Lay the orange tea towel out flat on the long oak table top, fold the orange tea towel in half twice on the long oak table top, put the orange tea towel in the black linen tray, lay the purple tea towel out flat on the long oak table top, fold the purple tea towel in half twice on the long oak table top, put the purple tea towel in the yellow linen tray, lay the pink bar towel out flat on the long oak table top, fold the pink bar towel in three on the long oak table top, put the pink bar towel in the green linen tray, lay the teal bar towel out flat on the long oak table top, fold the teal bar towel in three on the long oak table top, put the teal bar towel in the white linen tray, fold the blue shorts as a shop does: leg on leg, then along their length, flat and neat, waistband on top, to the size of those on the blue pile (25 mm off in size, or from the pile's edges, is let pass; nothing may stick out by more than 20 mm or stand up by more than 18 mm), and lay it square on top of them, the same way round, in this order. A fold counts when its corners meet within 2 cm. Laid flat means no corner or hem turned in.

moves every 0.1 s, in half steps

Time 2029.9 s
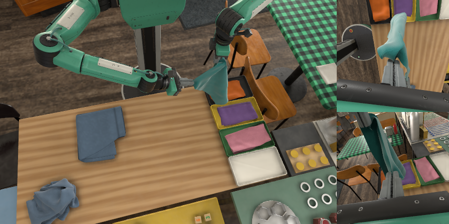C566 R536720380589541522521507402002e400667384 L559702395501600500497500400002e624643462

R473468509487496531500e531368535 L508504505
R473470509487498533500e536378544 L508504505
R473468507489498533500e537386550 L508502505
R473466507489498531500e541396554 L508500505
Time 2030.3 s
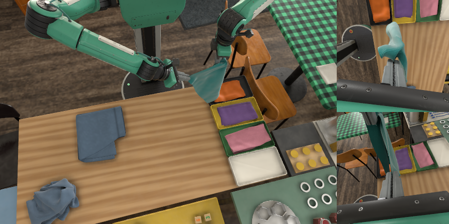C566 R530714382576562519522503402002e406640394 L561703396500600500497500400002e625644463

R471466507487496531500 L508500503
R473468507489496529500 L508502503
R481480504492498519500
hold
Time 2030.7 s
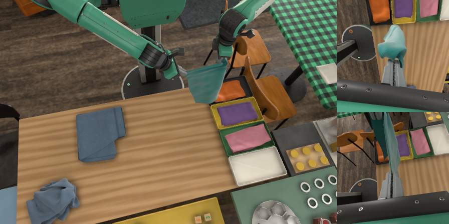C566 R526707383563576515523500403002e413623404 L562703396499600500496500400002e626645464

R492500499500500502500 L504498502
hold
hold
hold
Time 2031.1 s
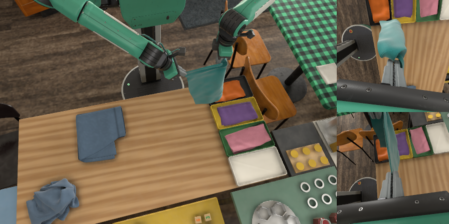C566 R526708383563577515523500403002e414623405 L562704396499600500496500400002e626645464

hold
hold
L504498502
hold
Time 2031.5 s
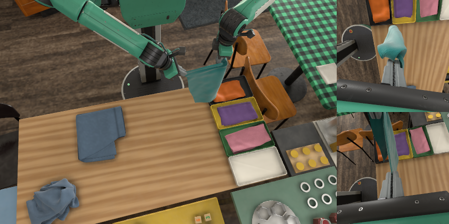C566 R526707383563577515523500403002e414623405 L562703396499600500496500400002e626645464

hold
hold
hold
hold
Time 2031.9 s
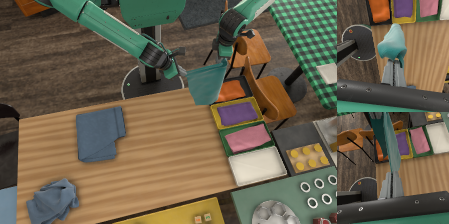C566 R526707383563577515523500403002e414623405 L562703396499600500496500400002e626645464

hold
hold
hold
hold
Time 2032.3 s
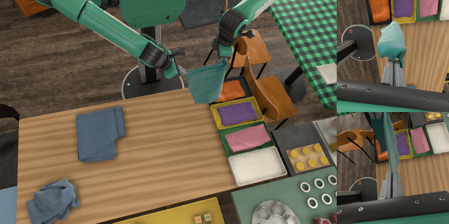C566 R526707383563577515523500403002e414623405 L562703396499600500496500400002e626645464

hold
hold
hold
hold
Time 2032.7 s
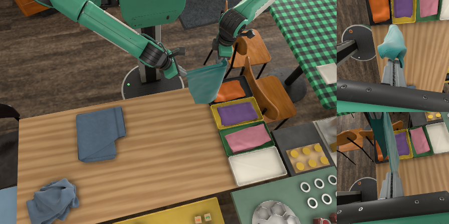C566 R526707383563577515523500403002e414623405 L562703396499600500496500400002e626645464

hold
hold
hold
hold
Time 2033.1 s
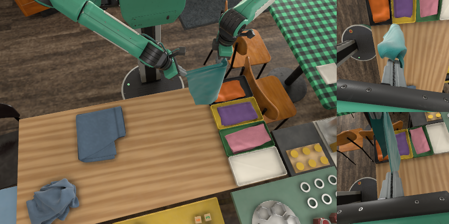C566 R526707383563577515523500403002e414623405 L562703396499600500496500400002e626645464

hold
hold
hold
hold
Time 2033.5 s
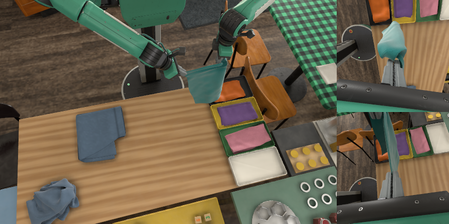C566 R526707383563577515523500403002e414623405 L562703396499600500496500400002e626645464

hold
hold
hold
hold
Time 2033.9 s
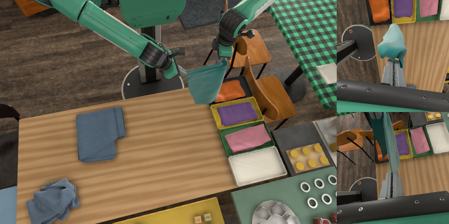C566 R526707383563577515523500403002e414623405 L562703396499600500496500400002e626645464

hold
hold
hold
hold
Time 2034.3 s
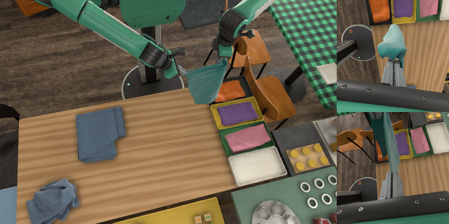C566 R526707383563577515523500403002e414623405 L562703396499600500496500400002e626645464

hold
hold
hold
hold
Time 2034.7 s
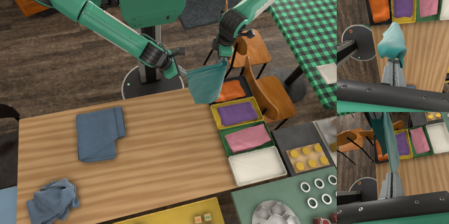C566 R526707383563577515523500403002e414623405 L562703396499600500496500400002e626645464

hold
R486494503497500512500 L508490503500498498538
R477486506494500523500 L510484503
R475482508493500529500e529462533 L511480507
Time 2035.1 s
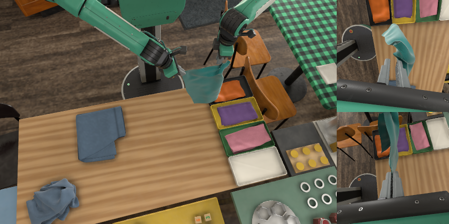C566 R524706383556582513523500403002e417618409 L563702396500600500497500400023e626645465

R483480512493500527500e524476522 L505480509498502498500
R485484509496500520500e519486514 L509488507500516498500
R485490505497500514500e513492507 L515498508500530498500
R488494503497498512500e510498503 L521504510500536500500
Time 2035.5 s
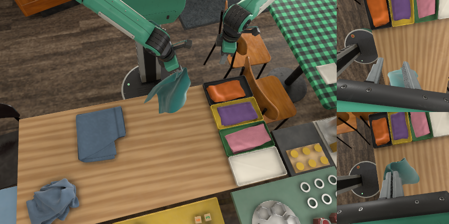C566 R521703384542590510523500403002e420613414 L566700397501600500485500401040e628645467

R489492505497498512500e512498503 L523504512500536500500
R491492507497500512500e510498503 L523504514500536500500
R489490507497500512500e510498501 L523502514500538500500
R487492507497500512500e510498501 L521502514500538500500
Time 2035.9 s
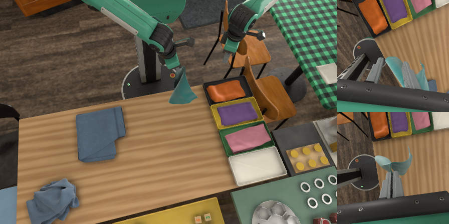C566 R519702385534594508523500403002e422612415 L572701399500600500459500409040e632649470

R487492505497500512500e510498501 L521502512500538500500
R487492505497500512500e510500499 L521502512500536498500
R489490507497500512500e508500499 L519504512500536500500
R491492507499500510500e508502497 L511506509496536504500
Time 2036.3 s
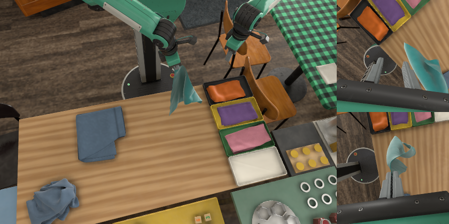C566 R517700386526596506523500403002e423611416 L577702402500600500435500424040e635653474

R491496505499500508500e507506495 L504510504493534505500
R492496503497500508500e505508490 L500512502493532505500
R492496501497500508500e505506490 L500512502493532507500
R492496501499500506500e505506490 L500512502491532507500
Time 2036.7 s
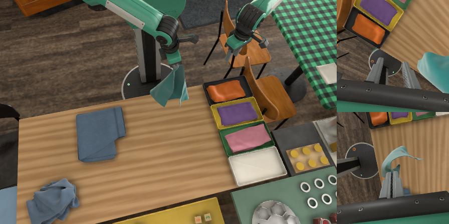C566 R516700386520598505523500403002e424612416 L578705402495600496419493442040e638658477

R494498503499500506500e505508490 L500512502491534507500
R493496505497500508500e505508490 L498510502491534507500
R494496503497500508500e507508491 L498510500491532507500
R494496503497500508500 L498510500493532507500
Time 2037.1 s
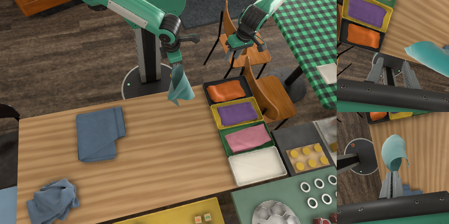C566 R515699386514599504523500403002e424612414 L578708402488599491408485465040e640662481

R492496503497500508500 L500512502493534507500
R492496503497500508500 L500510502491534509500
R493496505499498508500 L500510504491532509500
R493496505499498506500 L500510504493532507500
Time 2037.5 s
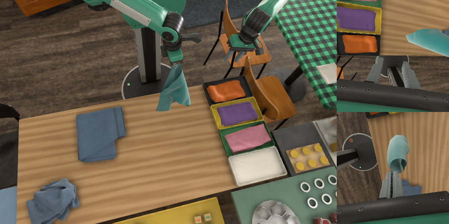C566 R514699387508600502523500403002e427611416 L579710402479597490403478490040e642667484

R492498503497500506500e507508491 L498510502493534507500
R492498501497500508500e505510486 L498510502491534507500
R492498501499500508500e507510487 L498512504491532507500
R494496503499500508500e511504495 L500510504491532507500
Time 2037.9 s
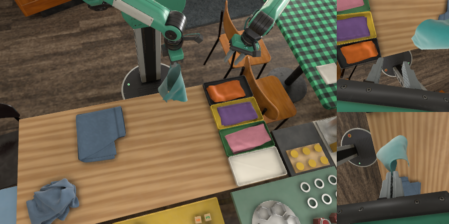C566 R513699387503600501523501403002e428612414 L579713402472595491405473515040e644671486

R493496505497500508500e512500501 L500512504491532507500
L496516502485530509500
L490522499481528512500
L488524497477526514500
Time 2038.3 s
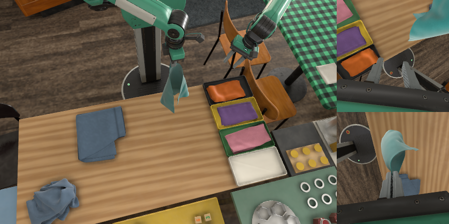C566 R513698387500600500523500403002e429612415 L579717402463592488413470539040e645675489

L490526497477526514500
L490524497477526514500
L490524499477524514500
L490524499477524514500
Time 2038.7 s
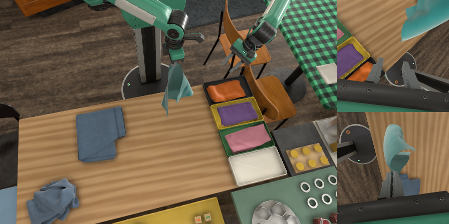C566 R513698387500600500523500403002e429612415 L577723401451585481426470560040e647681494

L488526501477526514500
L488524501477526514500
L490522501477526514500e503514514
L490522501477526514500
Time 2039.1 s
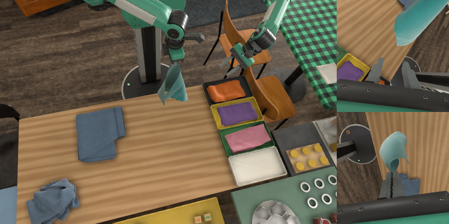C566 R513698387500600500523500403002e429612415 L575729401438576478442475578040e648686498

L488522501477526514500
L488522501477526514500
L490524501477524514500
L490524501477524514500
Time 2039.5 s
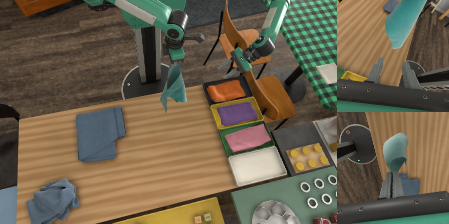C566 R513698387500600500523500403002e429612415 L573734400427565479461485591040e648690498

L488524501476524516500
L484524500480516522500
L480524498485506529500
L478522498487502533500
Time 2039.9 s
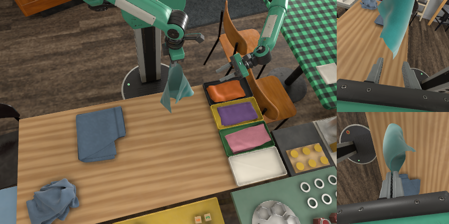C566 R513698387500600500523500403002e429612415 L571740400415549480473493596040e648696498

L478522500489500533500
L480524500489500533500
L482524498487500533500
L482522498487502533500
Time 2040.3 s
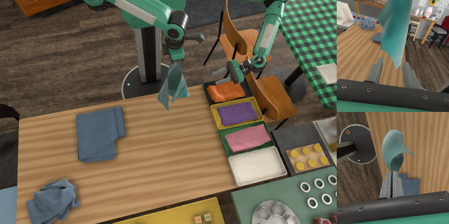C566 R513698387500600500523500403002e429612415 L567745399406524477475496597040e647704497

L482522498489502533500e490542477
L482522496489500533500
L484522496487500533500
L484524498487500533500
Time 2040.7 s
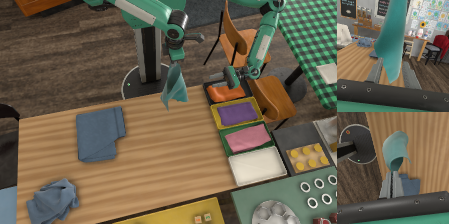C566 R513698387500600500523500403002e429612415 L564750398403498477477498597040e644713492

L486520501489500531500
L490512501494500520500
hold
hold
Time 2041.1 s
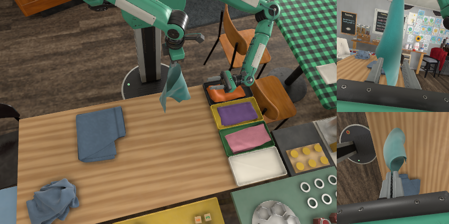C566 R513698387500600500523500403002e429612415 L562754398404483477477500597040e642721490

hold
hold
hold
R494498501 L496496500
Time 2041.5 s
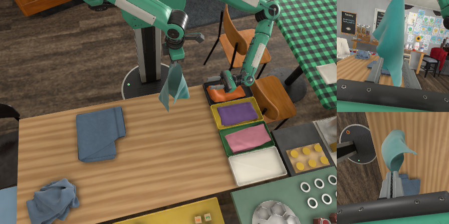C566 R513698387500600500523500403002e429612415 L562754398404483477477500597040e642721490

hold
hold
L496498502
hold
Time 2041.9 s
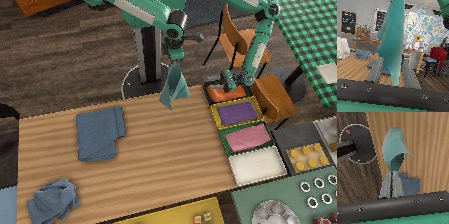C566 R512698387500600500523500403002e428612415 L562753398404483477477500597040e642721490

hold
hold
hold
hold
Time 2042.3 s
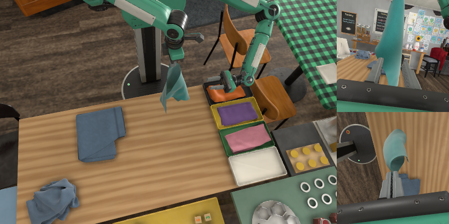C566 R512698387500600500523500403002e428612415 L562753398404483477477500597040e642721490

hold
hold
hold
hold
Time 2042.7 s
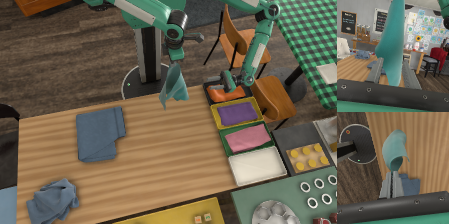C566 R512698387500600500523500403002e428612415 L562753398404483477477500597040e642721490

hold
hold
hold
hold
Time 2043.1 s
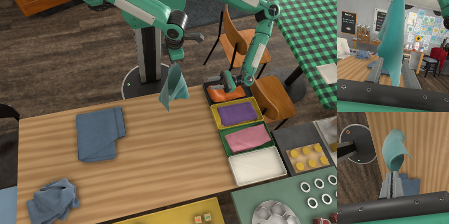C566 R512698387500600500523500403002e428612415 L562753398404483477477500597040e642721490

hold
hold
hold
hold
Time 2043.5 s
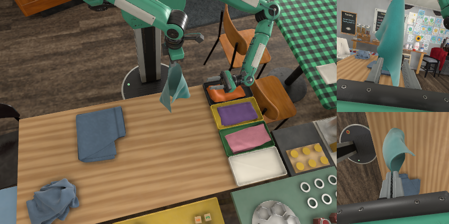C566 R512698387500600500523500403002e428612415 L562753398404483477477500597040e642721490

hold
hold
hold
hold
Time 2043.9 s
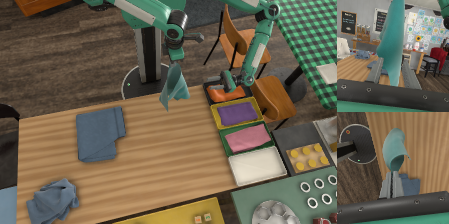C566 R512698387500600500523500403002e428612415 L562753398404483477477500597040e642721490

hold
hold
hold
hold
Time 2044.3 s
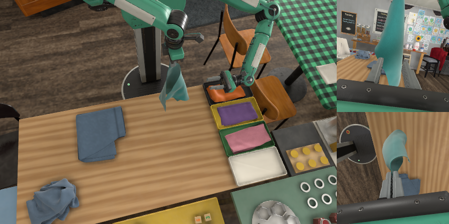C566 R512698387500600500523500403002e428612415 L562753398404483477477500597040e642721490

hold
hold
hold
hold
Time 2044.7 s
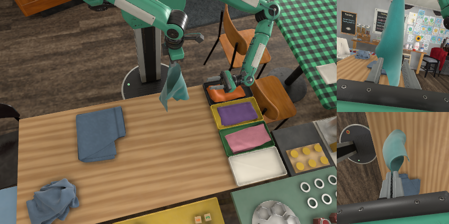C566 R512698387500600500523500403002e428612415 L562753398404483477477500597040e642721490

hold
hold
hold
hold
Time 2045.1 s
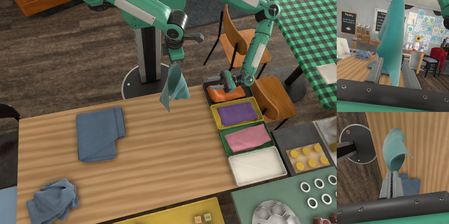C566 R512698387500600500523500403002e428612415 L562753398404483477477500597040e642721490

hold
hold
hold
hold
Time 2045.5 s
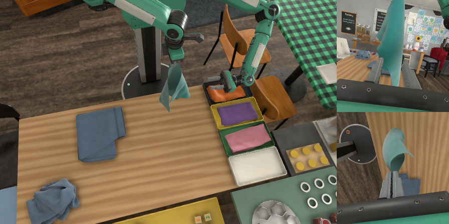C566 R512698387500600500523500403002e428612415 L562753398404483477477500597040e642721490

hold
hold
hold
hold
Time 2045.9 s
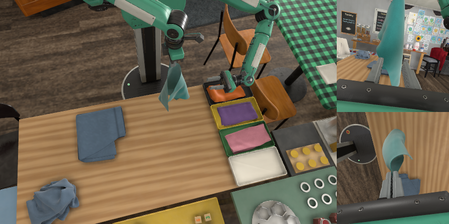C566 R512698387500600500523500403002e428612415 L562753398404483477477500597040e642721490

hold
hold
hold
hold
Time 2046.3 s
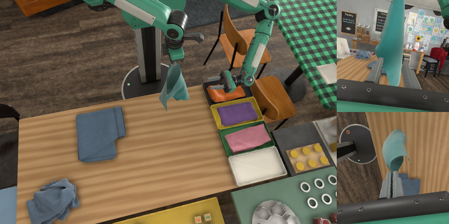C566 R512698387500600500523500403002e428612415 L562753398404483477477500597040e642721490

hold
hold
hold
hold
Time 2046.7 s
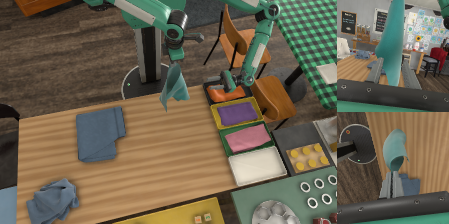C566 R512698387500600500523500403002e428612415 L562753398404483477477500597040e642721490

hold
hold
hold
hold
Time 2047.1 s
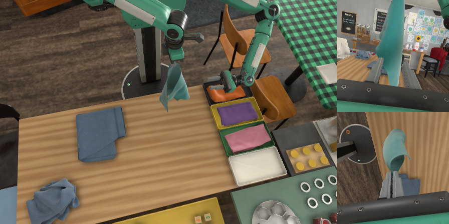C566 R512698387500600500523500403002e428612415 L562753398404483477477500597040e642721490

hold
hold
hold
hold
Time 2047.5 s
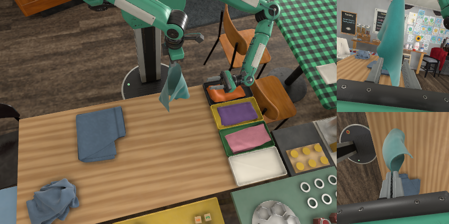C566 R512698387500600500523500403002e428612415 L562753398404483477477500597040e642721490

hold
hold
R496498502500498500500
R496498502500490500500 L498496502498502500500
R496498502500480500500 L496492502498504500500
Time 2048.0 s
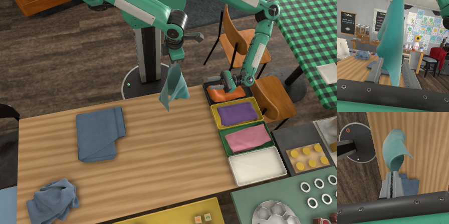C566 R512698387499600500528500404002e428613415 L562753398404483478478500598040e641721489

R496498502500474500500 L496492500500504500500
R498498502500472498500 L498492500500504502500
R498498502500472498500 L500492502500504502500
R496498502500474500500e499508488 L498490502500504502500
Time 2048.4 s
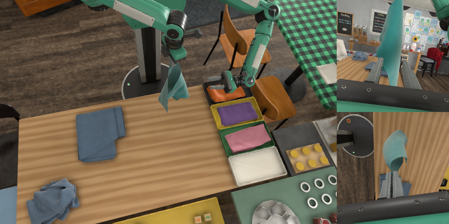C566 R512698387500600500547500412002e426615412 L562752398404482481481500598040e641721488

R498498502500474500500e501506490 L498492500500504500500
R498498504500474500500 L498492500500504500500
R498498504500474500500 L498492500500504502500
R496498502500474500500 L498490498500504502500
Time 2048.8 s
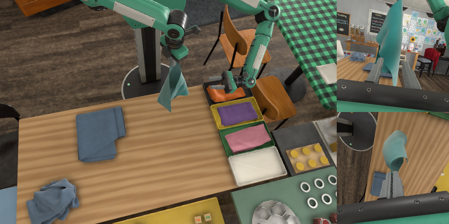C566 R512698387500600500563500423002e425616410 L562750397403481484484500599040e641721487

R496498502500472500500 L498490498500504500500
R498498502500472500500 L496490500498504500500
R498500502500474500500 L496492500498504502500
R498498502500474500500 L498492500500504502500
